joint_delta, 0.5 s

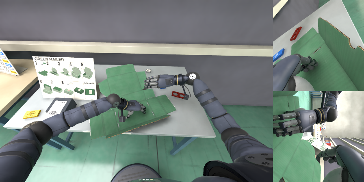R joints 23 40 -13 94 102 -64 -114, 576 -202 161, 71 40 -58, -32 92 23, 96, tips 15 -12 123, 21 106 124, 4 106 126, -13 107 121, -28 103 103. L joints 54 22 -80 91 68 -47 -19, 459 -69 13, 2 -6 -100, -14 99 -6, 96, tips 14 19 119, 21 -106 124, 4 -106 125, -13 -107 122, -28 -105 102. Torso joints 693. Base. Head -10 48. Camera 125 -13 623, 66 -12 -74, -17 -98 0

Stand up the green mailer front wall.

R481543489544425559726500t500500500i500500500m500500500r500500500l500501500 L499489490479504489493499t499496501i500500500m501504502r500500500l500500500 T499 B500500500 E500500
